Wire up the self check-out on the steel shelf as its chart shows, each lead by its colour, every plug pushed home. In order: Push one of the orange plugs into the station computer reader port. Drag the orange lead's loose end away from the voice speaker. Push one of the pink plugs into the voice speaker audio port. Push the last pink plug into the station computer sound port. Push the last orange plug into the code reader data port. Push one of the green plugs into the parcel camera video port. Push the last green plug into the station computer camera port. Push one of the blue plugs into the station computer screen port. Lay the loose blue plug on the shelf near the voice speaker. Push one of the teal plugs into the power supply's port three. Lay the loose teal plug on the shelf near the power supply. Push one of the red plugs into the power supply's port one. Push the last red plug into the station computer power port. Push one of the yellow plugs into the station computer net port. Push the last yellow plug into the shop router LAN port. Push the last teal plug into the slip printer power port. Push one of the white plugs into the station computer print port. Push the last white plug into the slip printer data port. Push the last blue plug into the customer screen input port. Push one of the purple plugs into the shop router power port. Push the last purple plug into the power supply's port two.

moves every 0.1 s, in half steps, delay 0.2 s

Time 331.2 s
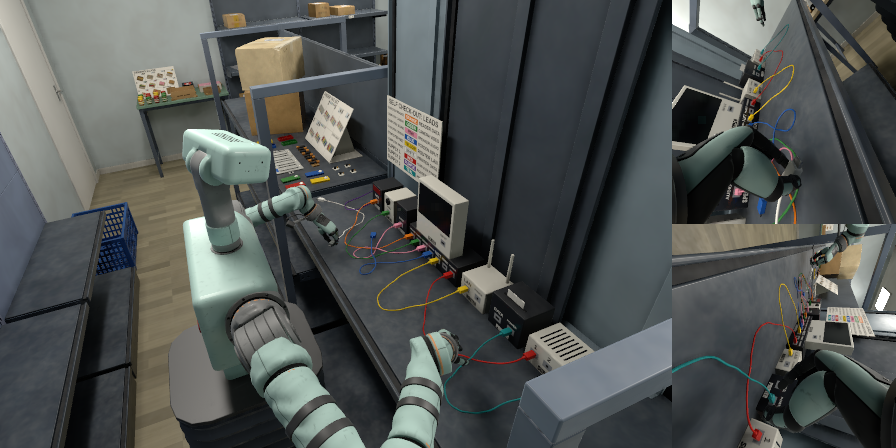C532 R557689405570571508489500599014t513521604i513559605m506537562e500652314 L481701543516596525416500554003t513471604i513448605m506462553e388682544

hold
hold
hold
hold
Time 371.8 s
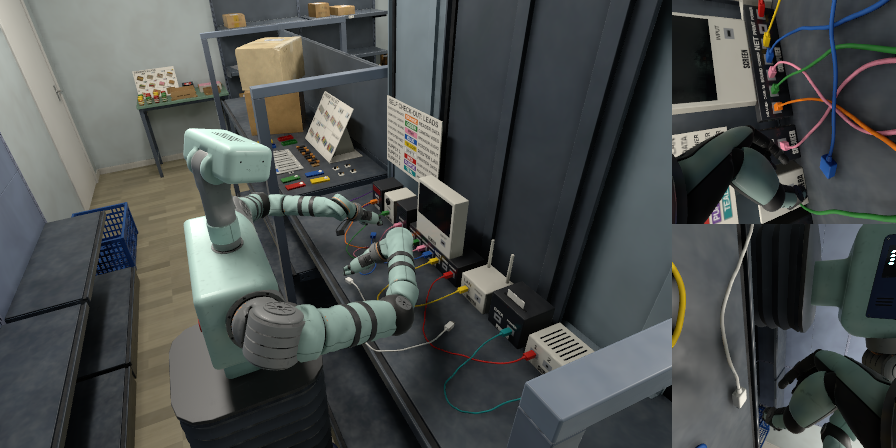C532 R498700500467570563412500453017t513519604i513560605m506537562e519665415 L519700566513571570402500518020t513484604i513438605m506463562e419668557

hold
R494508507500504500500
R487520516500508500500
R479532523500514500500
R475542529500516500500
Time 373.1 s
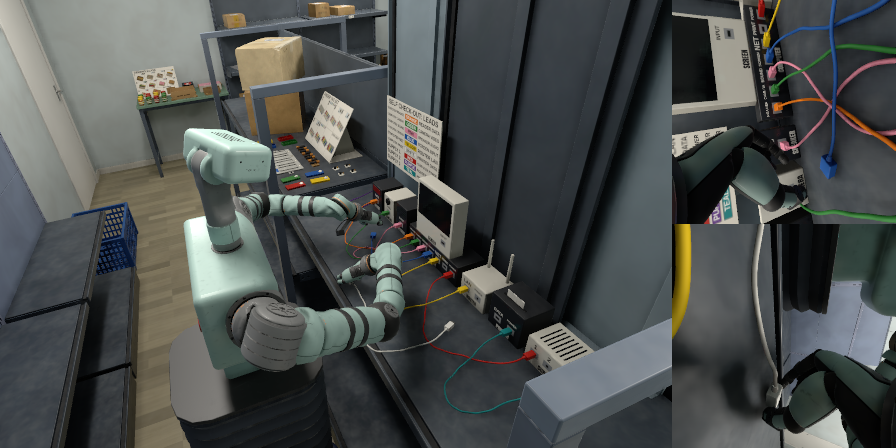C532 R493715508475570567406500465017t513519604i513560605m506537562e512673418 L519700566513571570402500518020t513484604i513438605m506463562e420668557

Rt500505500i500496500
hold
Rt500504500i500496500
Rt500504500i500496500
Ri500496500
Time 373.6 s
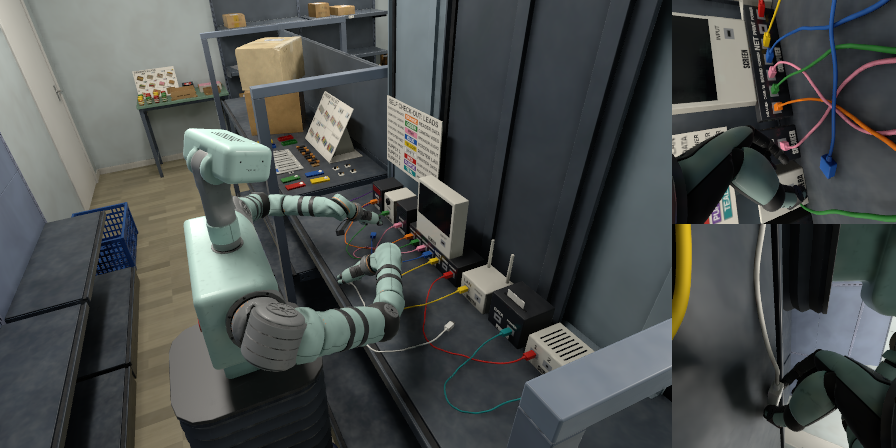C532 R493715508475570567406500465011t513523604i513557605m506537562e512673418 L519700566513571570402500518020t513484604i513438605m506463562e419668557

Rt500503500i500496500
Rt500504500i500496500
Ri500495500
Ri500497499
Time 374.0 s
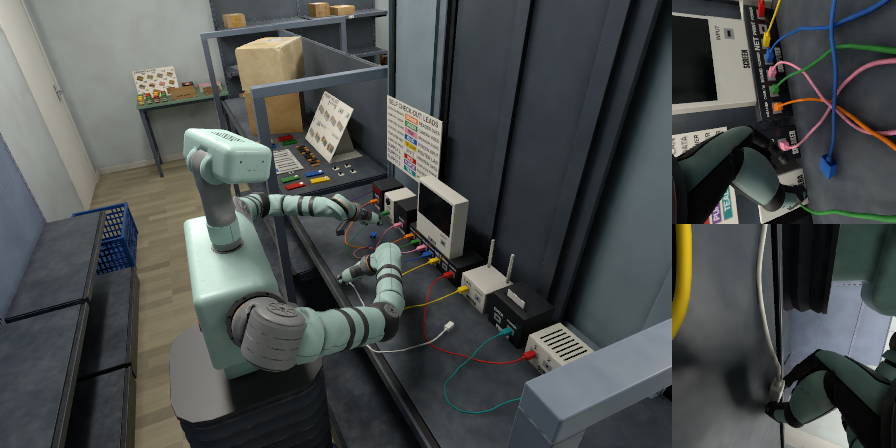C532 R493715508475570567406500465006t513526604i513553605m506537562e512673418 L519700566513571570402500518020t513484604i513438605m506463562e419668557

Rt500508497i501492497m500500498
Rt501513495i502487495m500500497
Rt501514495
Rt501514495i502487495m500500497
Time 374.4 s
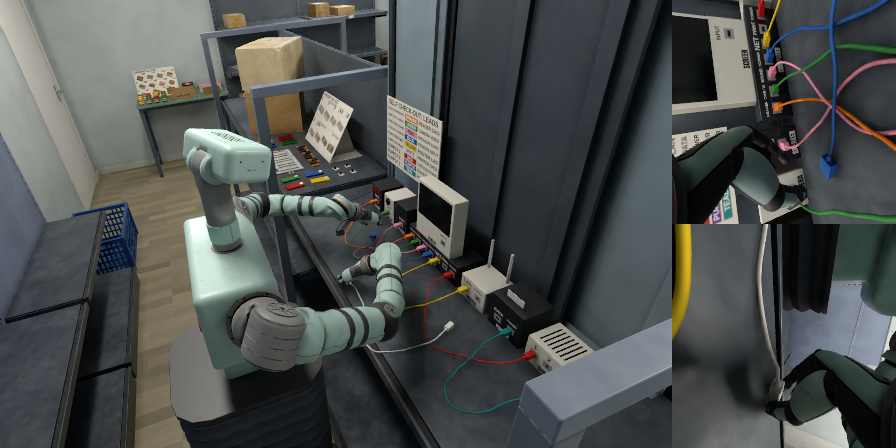C532 R493715508475570567406500465004t513527604i513551605m506537561e512673418 L519700566513571570402500518020t513484604i513438605m506463562e419668557

Ri502486495
Rt502514495m500500497
hold
Rt502515495i503486495m500500497
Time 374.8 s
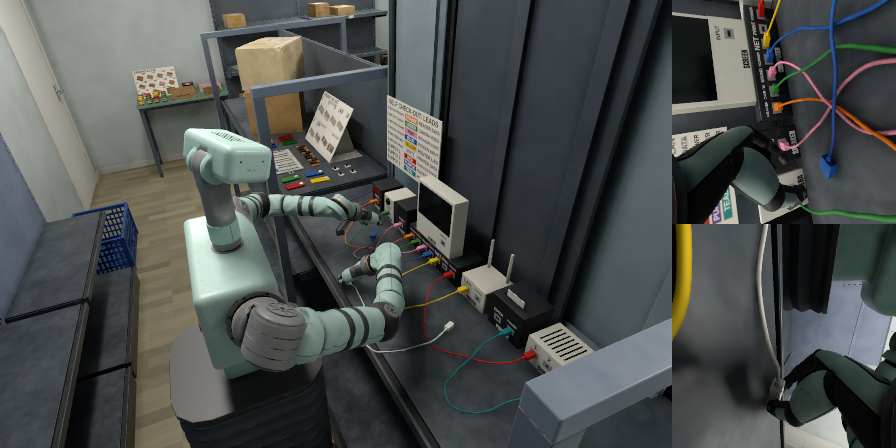C532 R493715508475570567406500465003t512528604i513550605m506537558e512673418 L519700566513571570402500518020t513484604i513438605m506463562e419668557

hold
R499496496m500500498
R502490495
R505482492500502500500i501485494m500501498e513488495
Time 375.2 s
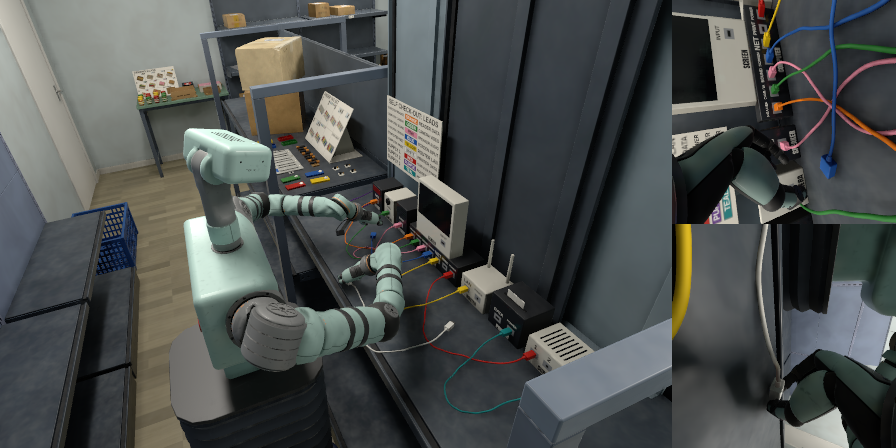C532 R493715508475570567406500465003t513529604i515550605m506537555e512673418 L519700566513571570402500518020t513484604i513438605m506463562e419668557

R511472489500504500500
R516462485500504500500
R523452481500508500500
R528448479500512500500
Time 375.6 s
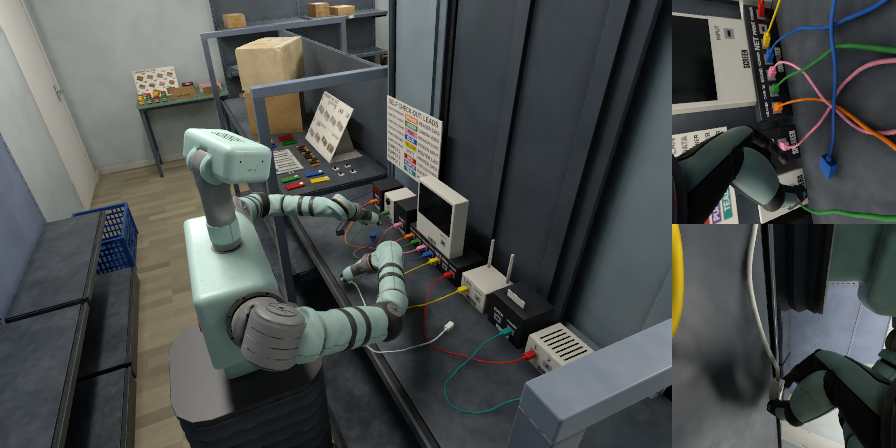C532 R495711506477570567406500467003t513528604i513550605m506538553e516671415 L519700566513571570402500518020t513484604i513438605m506463562e419668557

R535448478500520500500
R540448481500526500500
R542454482501530502500
R540462482503534501500
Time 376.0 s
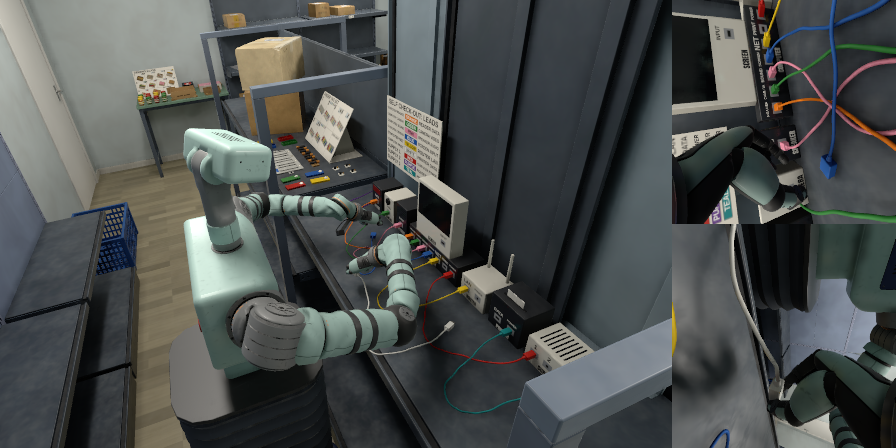C532 R502700503486571569402501479003t513528604i513550605m506538553e523667407 L519700566513571570402500518020t513484604i513438605m506463562e419668557

R537468486502534499500
R536472488500534500500
R536474488500536500500e517482466
R536476488500536500500e518480468
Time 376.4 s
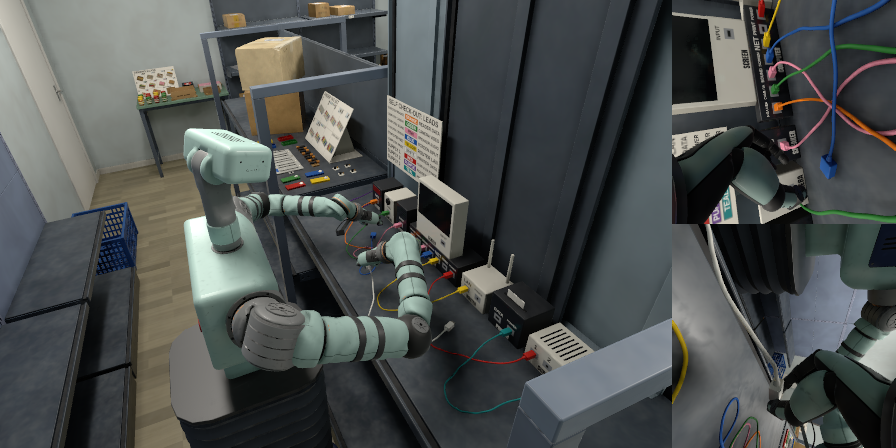C532 R513692499506570571400500508003t513528604i513550605m506538553e527665398 L519700566513571570402500518020t513484604i513438605m506463562e419668557

R534478489500536500500e515482471
R535480491500536500500e512484474
R536484493502534499500e509482479
R536490495502534499500e507486485
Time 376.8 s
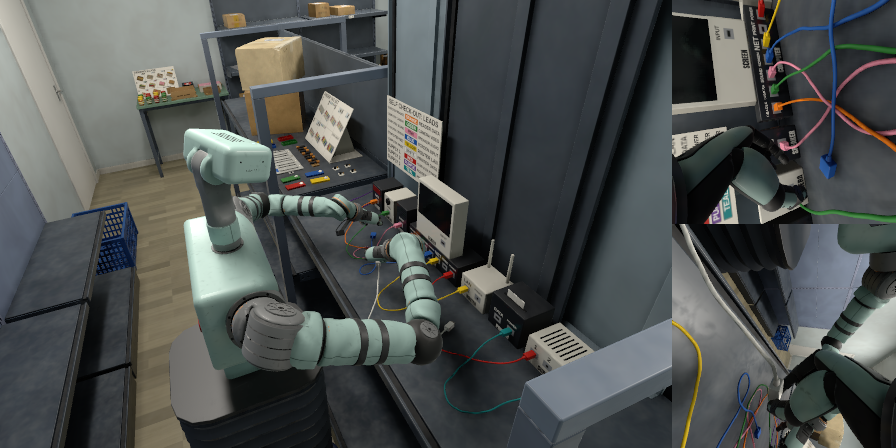C532 R521688498523570567405500532003t513528604i513550605m506538553e531661391 L519700566513571570402500518020t513484604i513438605m506463562e419668558

R537494497500536500500 L499496496
R540498498500536500500
R543500501502536499500
R548506503502536499500
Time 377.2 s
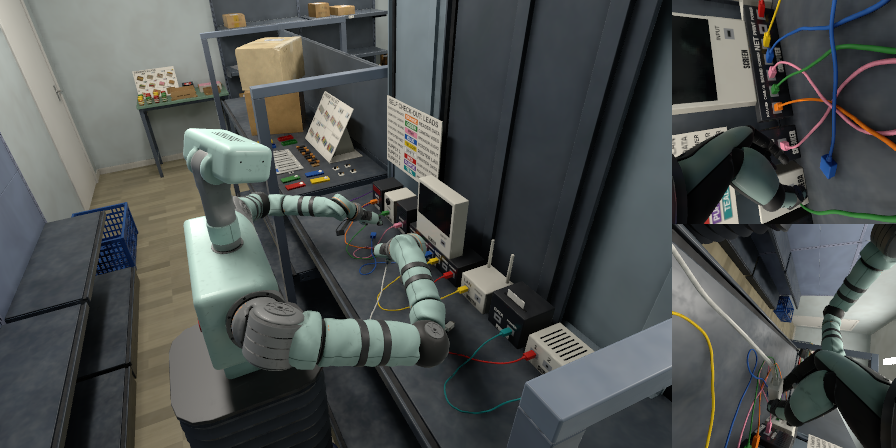C532 R531687497542570557419500559003t513529604i513550605m506538553e532658388 L519700566513571570402500518020t513484604i513438605m506463562e419668557

R552514506500536500500
R553522510500536500500 L499496498
R554530514499536498500
R557532515499534498500
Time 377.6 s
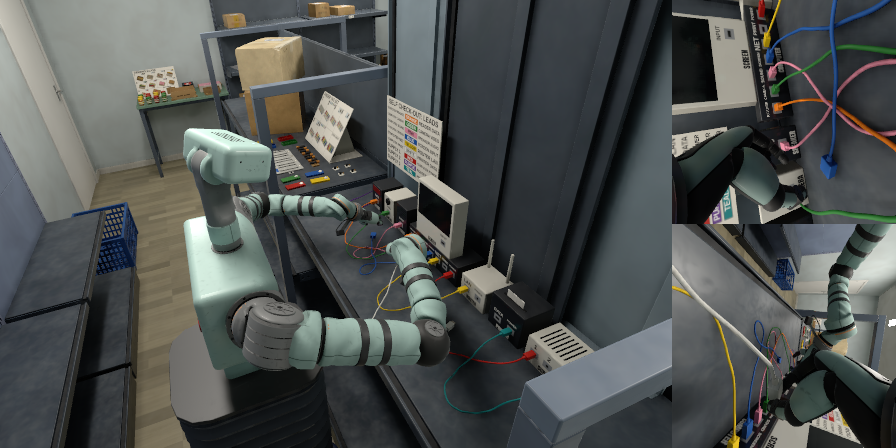C532 R541689498554570546435500576003t513529604i513550605m506538553e531659390 L519700566513571570402500518020t513484604i513438605m506463562e419668557

R554530514499532498500
R547526510500530500500
R532520505500522500500
R520512501501514497500
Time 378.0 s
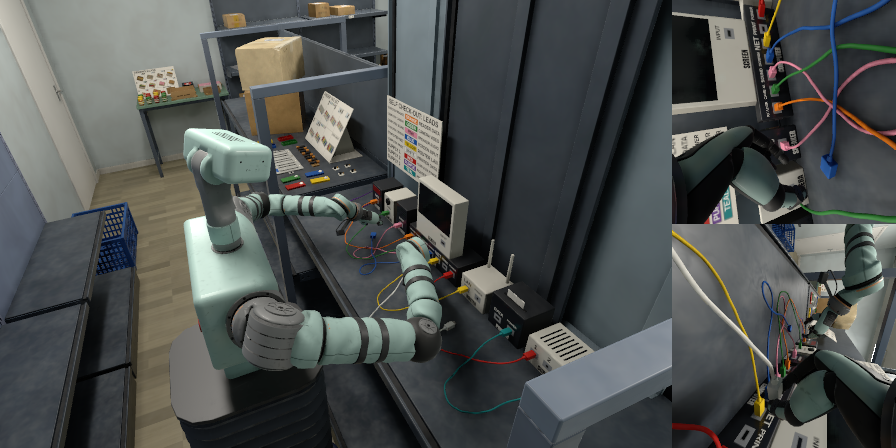C532 R555697502564571529458500591003t513529604i513550605m506538553e528664396 L519700566513571570402500518020t513484604i513438605m506463562e419668557

R508504499
R501498497
hold
hold
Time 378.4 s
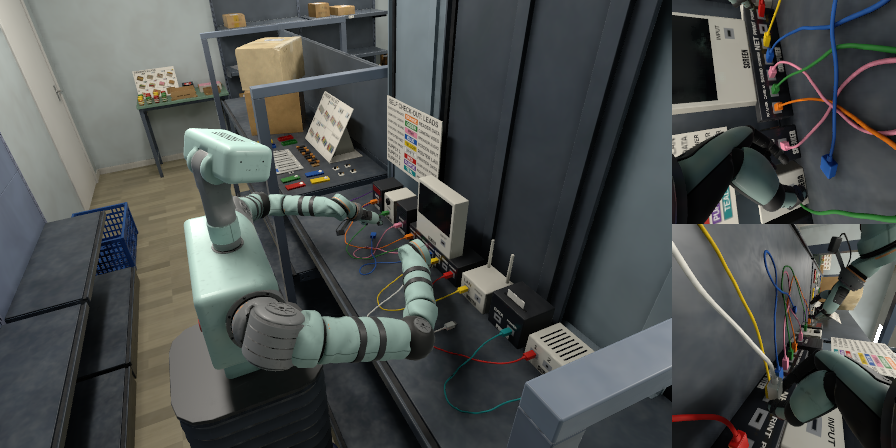C532 R558699502567570526464500593003t513529604i513550605m506538553e527665398 L519700566513571570402500518020t513484604i513438605m506463562e419668557

R504504500498498501500
R513512501494496502500
R521520505493494503500
R526526507493494503500
R526520507494496502500
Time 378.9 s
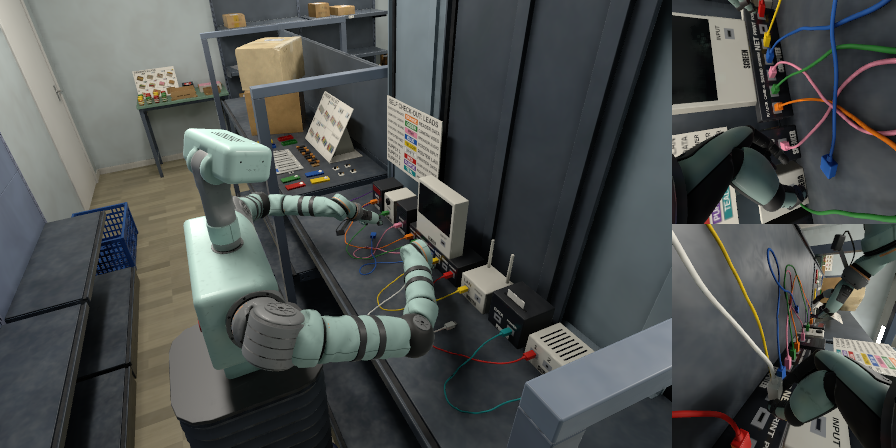C532 R560701503565571525462502593003t513529604i513550605m506538553e527663401 L519700566513571570402500518020t513484604i513438605m506463562e419668557

R521512505496496501500
R514504503
R509500501
R504496499
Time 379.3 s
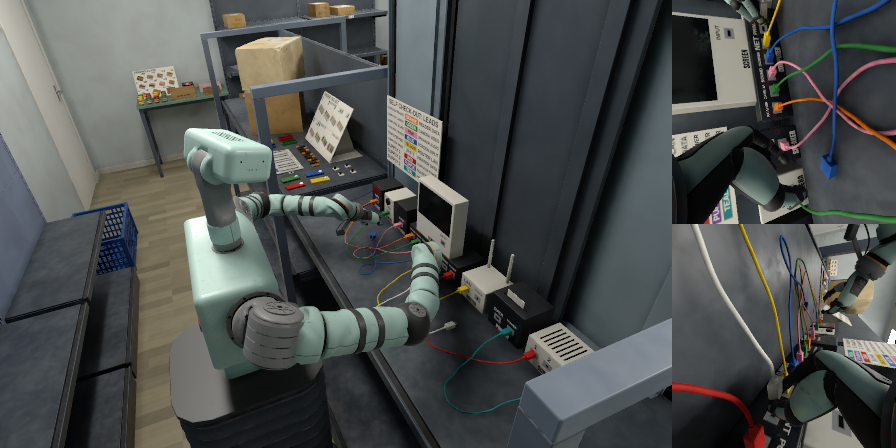C532 R566706505563573524459505591003t513529604i513550605m506538553e525662406 L519700566513571570402500518020t513484604i513438605m506463562e419668557

R499496498
hold
hold
R500494496
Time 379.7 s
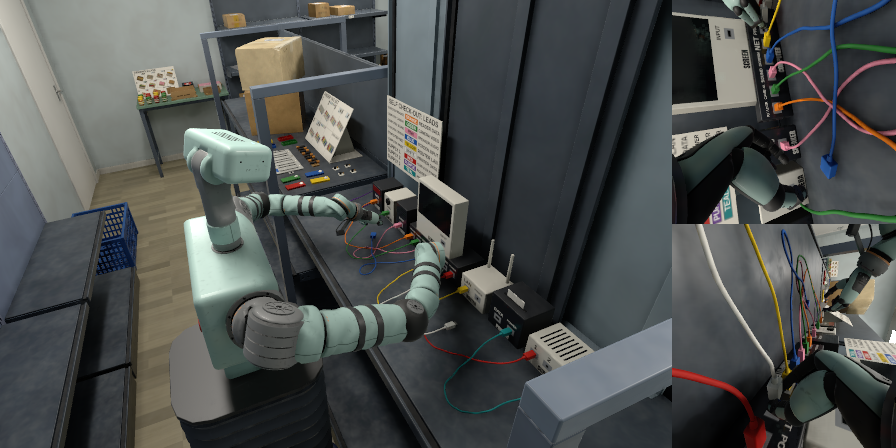C532 R567706506563573524459505591003t513529604i513550605m506538553e525661407 L519700566513571570402500518020t513484604i513438605m506463562e419668557

R503494497
R507494497
R511496500
R511496502
R509496501
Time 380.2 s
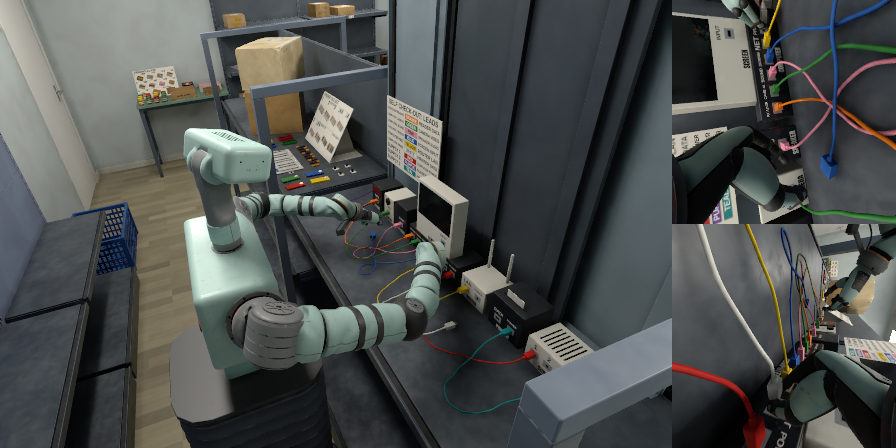C532 R568706506563573524459505591003t513529604i513550605m506538553e525661408 L519700566513571570402500518020t513484604i513438605m506463562e419668557

hold
hold
Rt501512496i502488496
Rt501510497i502490497
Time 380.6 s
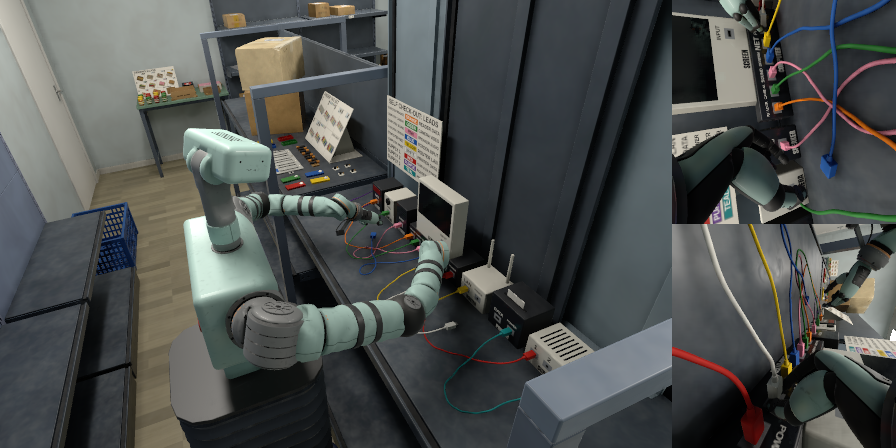C532 R570706506563573524459505591003t514529604i513550605m506538553e524660410 L519700566513571570402500518020t513484604i513438605m506463562e420668557

Rt501513496i502487496
R494498496t500514495i502485494
R486496492
R479494489t500509497i502490496
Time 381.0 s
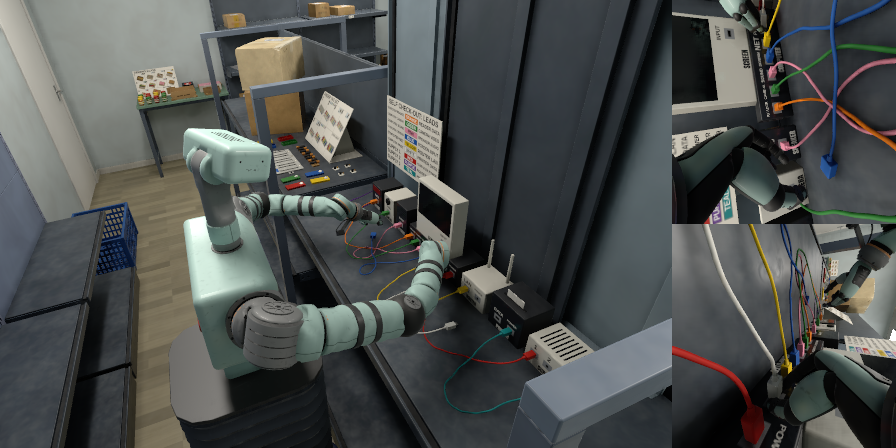C532 R570706506563573524459505591003t515529604i513551605m506538553e524661410 L519700566513571570402500518020t513484604i513438605m506463562e420668557

R473490487
R469478486
R471468485
R476470488t500512496i501489496
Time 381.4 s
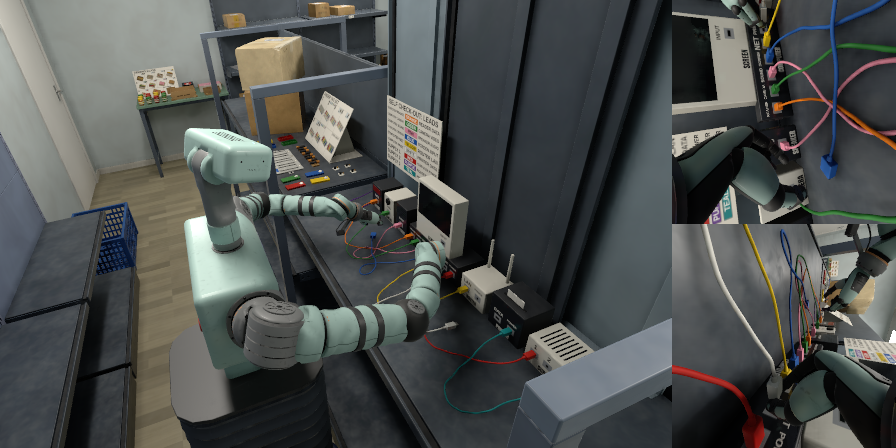C532 R566705505564573524459505591003t514528604i513550605m506538553e527661404 L519700566513571570402500518020t513484604i513438605m506463562e419668557

R482478492t501513496i502487496
R492486495t500514495i502486495
hold
hold
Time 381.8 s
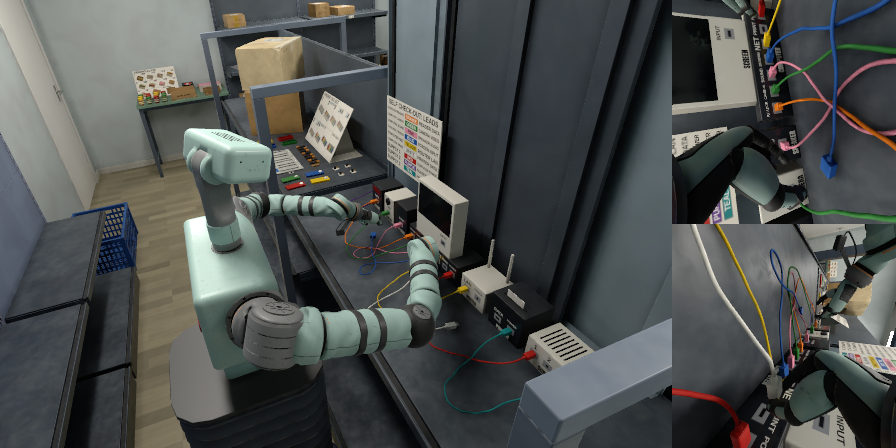C532 R561700503564573524459505591003t514529604i513550605m506538553e528660401 L519700566513571570402500518020t513484604i513438605m506463562e419668557

hold
R489498494503500501500
R481502490507502502500
R471508481507504502500
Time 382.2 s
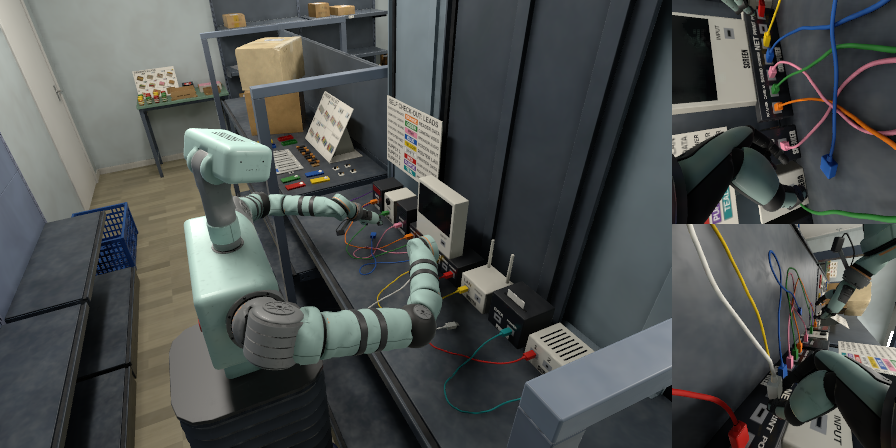C532 R561699503563573525459505591003t513529604i513550605m506538553e528660401 L519700566513571570402500518020t513484604i513438605m506463562e419668557

R461512472506504500500
R457520467504506499500
R459528466502510499500
R463534471502510499500
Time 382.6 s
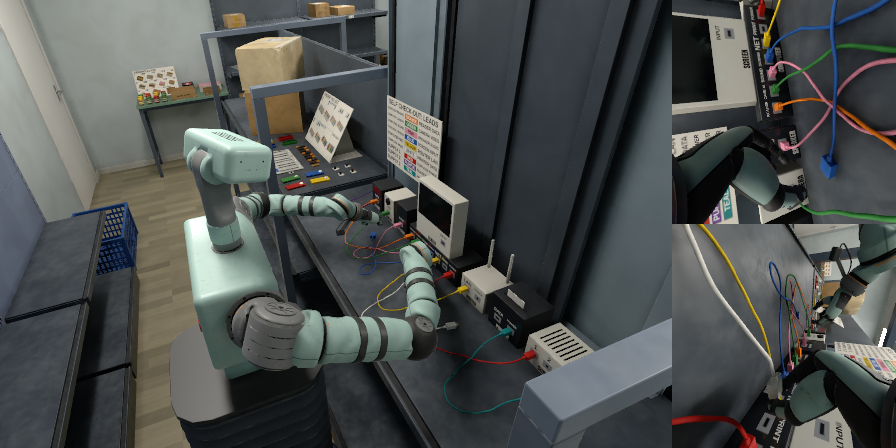C532 R554702499564572526462501592003t513529604i513550605m506538553e527667393 L519700566513571570402500518020t513484604i513438605m506463562e419668557

R472536477501508497500
R481534484499506498500
R487530488
R493520492500502500500
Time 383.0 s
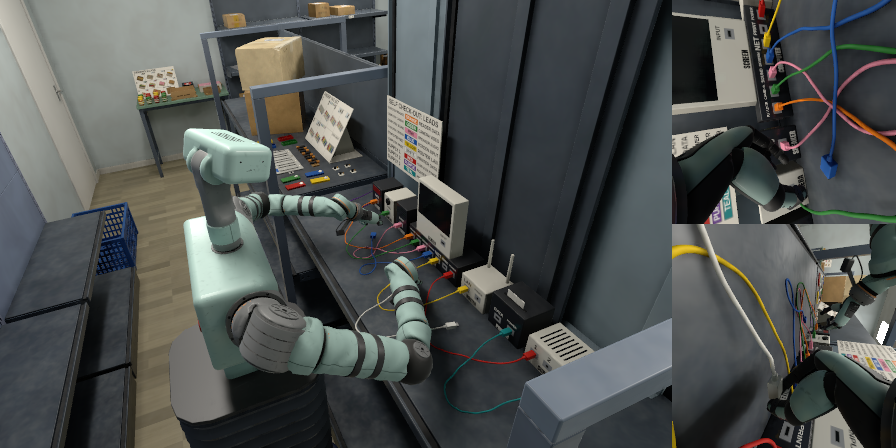C532 R547710493566571522468500595002t513529604i513550605m506538553e523676389 L519700566513571570402500518020t513484604i513438605m506463562e419668557

R498510494
R499504496
hold
hold
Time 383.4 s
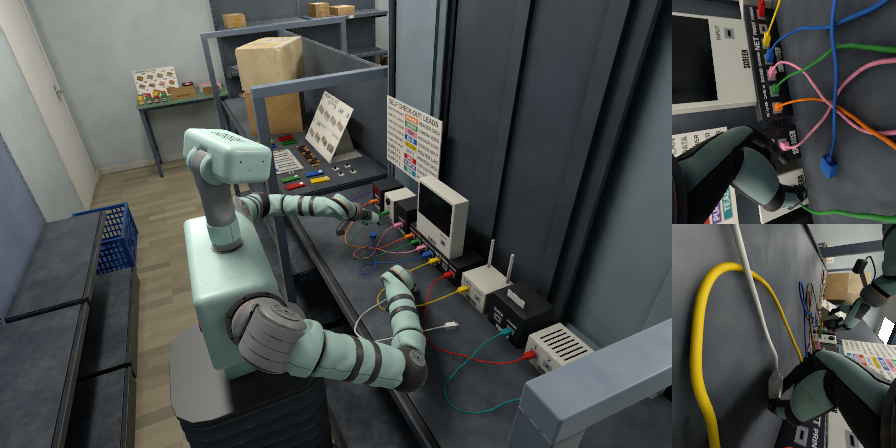C532 R546715492567572521469500595001t513530604i513549605m506538553e522679389 L519700566513571570402500518020t513484604i513438605m506463562e420668557

hold
Rt501507498i501493498
Rt501500500i500499500
Rt500499500i500501500
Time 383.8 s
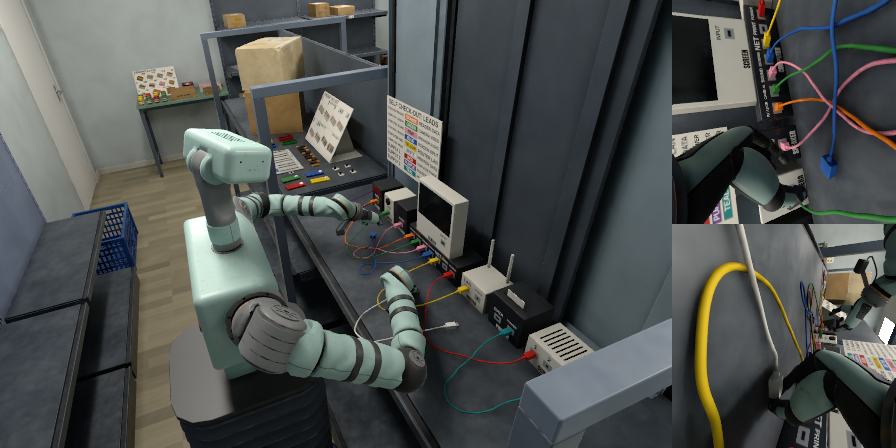C532 R546715492567572521469500595001t513530604i513549605m506538553e522679389 L519700566513571570402500518020t513484604i513438605m506463562e420668557

Rt500498500i500501500
Rt500498500i500502500
Rt500498500i500503500
Rt500493500i500508500m500498503
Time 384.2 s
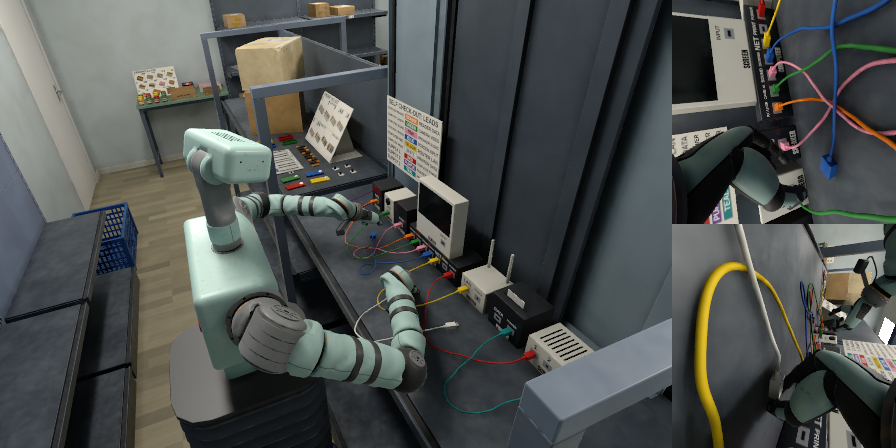C532 R546715492567572521469500595004t513528604i513551605m506538553e522679389 L519700566513571570402500518020t513484604i513438605m506463562e420668557

Rt500493500m500499503
Rt500493500m500499507
Rm499499506
Rm499500505
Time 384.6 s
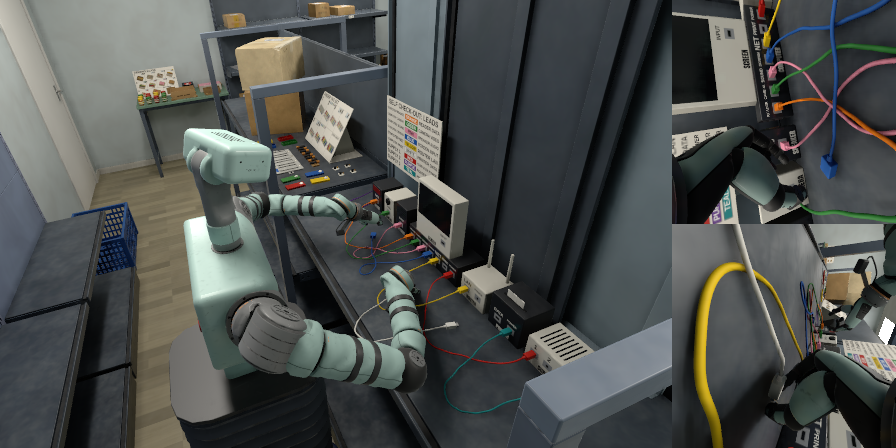C532 R546715492567572521469500595014t513521604i513559605m506537556e522679389 L519700566513571570402500518020t513484604i513438605m506463562e420668557

Rm500500503
Rm500500502
hold
Rm500500501
hold
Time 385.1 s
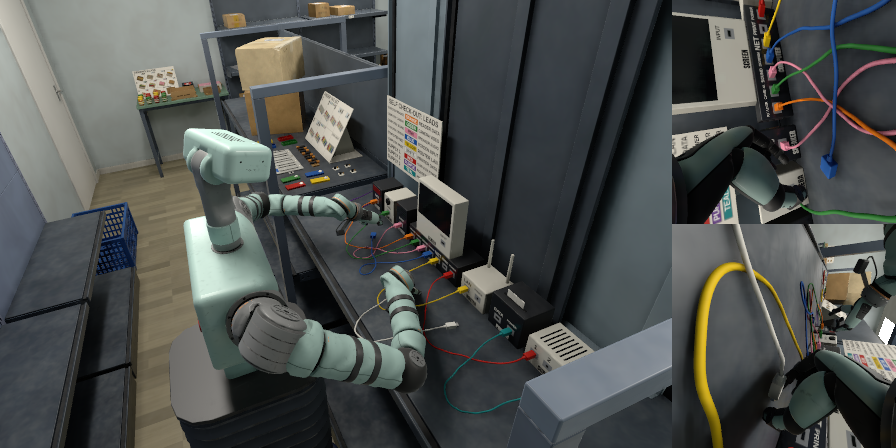C532 R546715492567572521469500595016t512519604i513560605m505536562e522679389 L519700566513571570402500518020t513484604i513438605m506463562e420668557

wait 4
R497496497499500503500
R494494496498498507500
R492494495496496512500
R489494494495496515500
R486494492496496517500
R486494492496496517500
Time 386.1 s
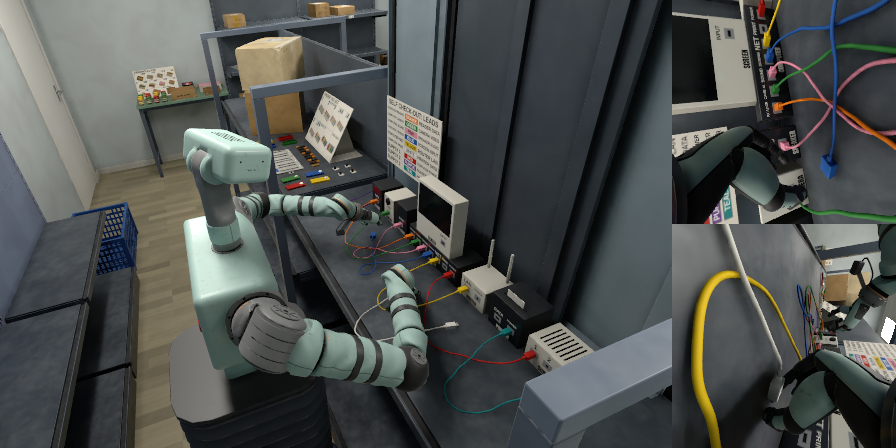C532 R545714492561576521468501595016t512519604i513560605m505536562e524676389 L519700566513571570402500518020t513484604i513438605m506463562e420668557

R489494494495496515500
R492494495495498510500
R494496496498498505500
hold
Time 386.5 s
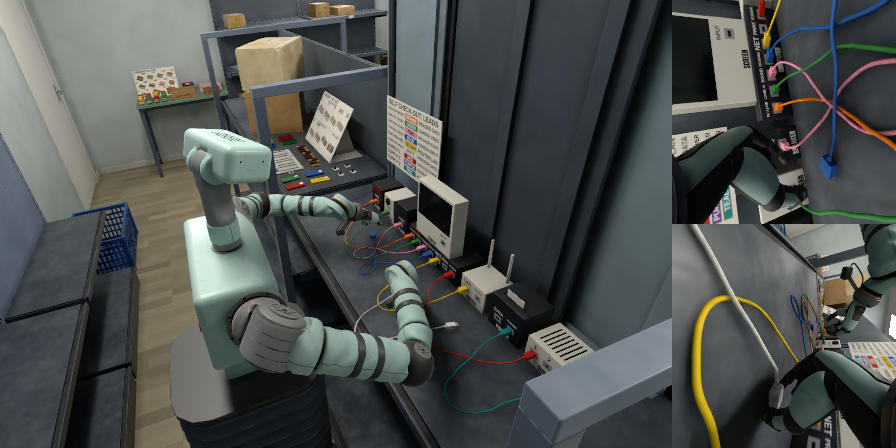C532 R542714491552583519465500594016t512519604i513560605m505536562e526673389 L519700566513571570402500518020t513484604i513438605m506463562e419668557

hold
R499496498t500501500i499498500
Rt500504500i499496500
Ri500496500
Ri500495500
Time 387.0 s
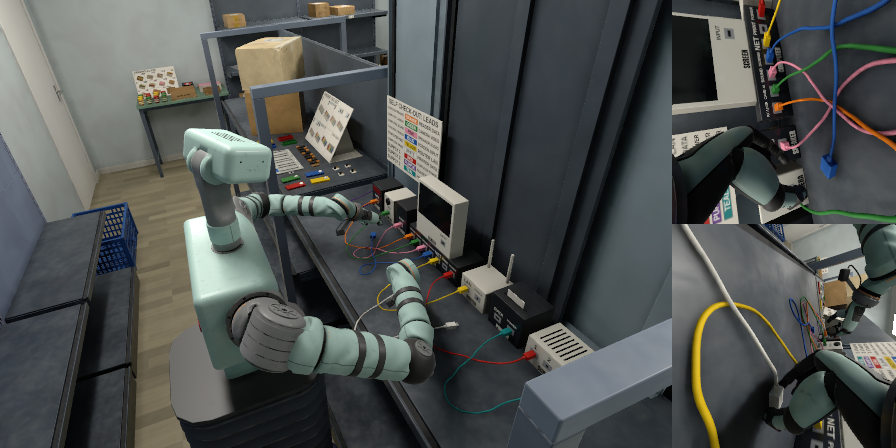C532 R542714491550584519464500593014t513521604i512557605m505536562e526672389 L519700566513571570402500518020t513484604i513438605m506463562e419668557

Rt500503500i500495500
hold
Rt500503501i500495500
Ri501495500
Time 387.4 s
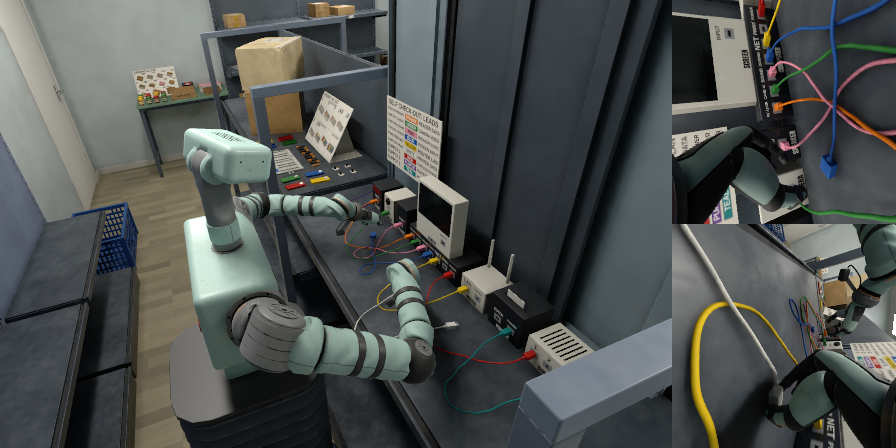C532 R542714491551584519464500593008t513524604i513553605m505536562e526672389 L519700566513571570402500518020t513484604i513438605m506463562e419668557

Rt500503500i501495500
Ri500497499
Rt501509497i501492497m500500498
Rt501515495i502486494m500500497
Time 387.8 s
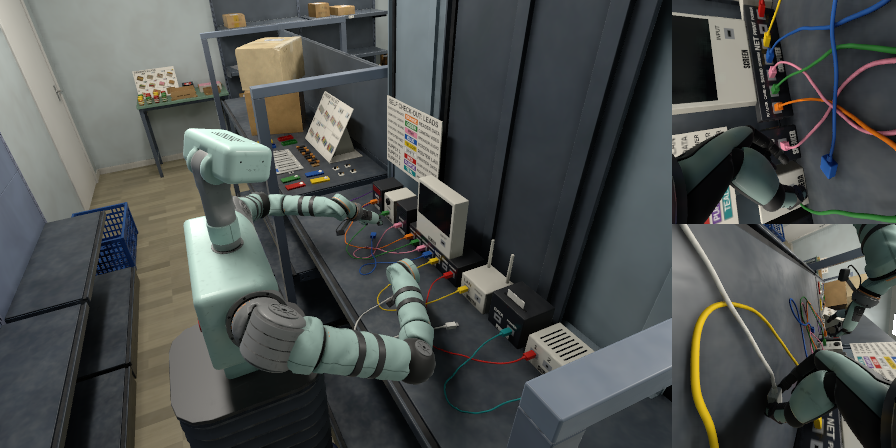C532 R542714491551584519464500593006t513524605i513550606m505536562e526672389 L519700566513571570402500518020t513484604i513438605m506463562e419668557

Rt502516495i503485494
Rt502516495i503484494m500500497
Ri503485494m500500497
hold
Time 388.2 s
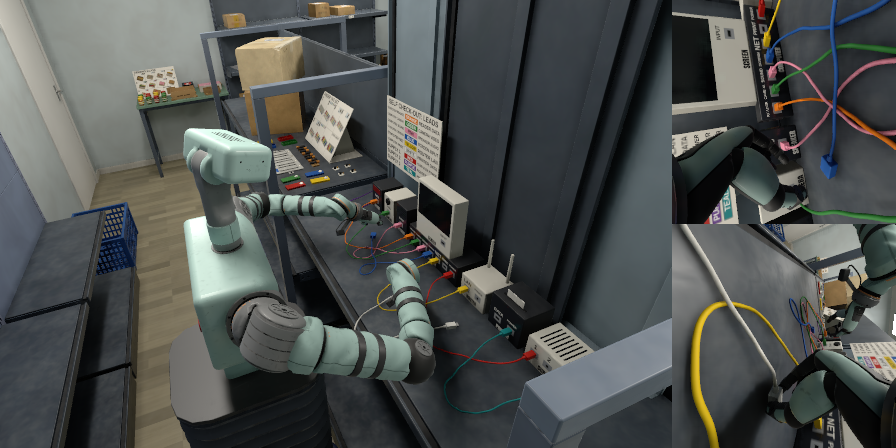C532 R542714491551584519464500593004t513526604i514549605m505536559e526672389 L519700566513571570402500518020t513484604i513438605m506463562e419668557

Rm500500497
hold
hold
Rm500500498
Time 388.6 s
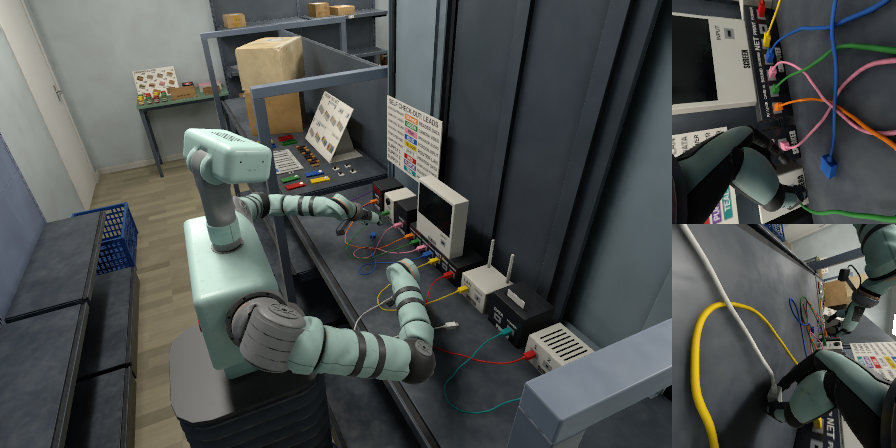C532 R542714491551584519464500593004t513526604i515549605m505536555e526672389 L519700566513571570402500518020t513484604i513438605m506463562e419668557

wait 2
R499490498m500501499
R501480497
R502468499501500497500
R505458502502500495500
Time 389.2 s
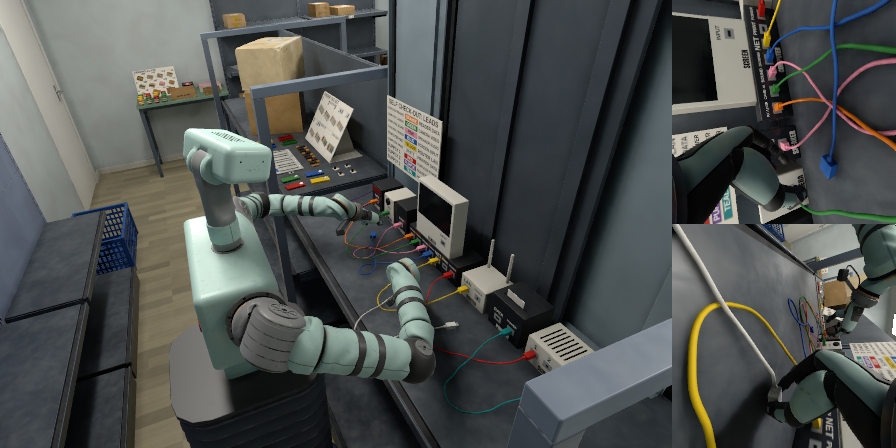C532 R542712491551584519464500593004t513526604i515549605m505537553e526671389 L519700566513571570402500518020t513484604i513438605m506463562e419668557

R512452508503500492500
R521452516505500490500
R531460525506500487500t503516495m500500499
R540468532507500485500
